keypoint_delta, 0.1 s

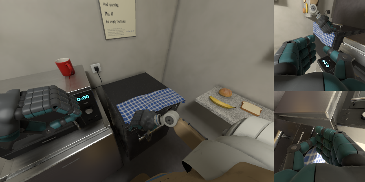R -25 576 360, -78 57 25, -54 -82 19, 0, tips 0 -22 177, 43 -3 181, 14 -3 181, -14 -3 181, -43 -3 181. L -237 265 208, 69 51 51, -38 86 -35, 26, tips 0 27 180, 43 -24 183, 14 -24 183, -14 -24 183, -43 -24 183. Head -31 39. Camera 604, 0 63 78, 100 0 0

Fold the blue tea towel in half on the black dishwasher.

R501504502499499502499499502t500512496i500497499m500497499r500497499l500497499 L500500500498504499502496502t500500500m500499500r500500500 E500500
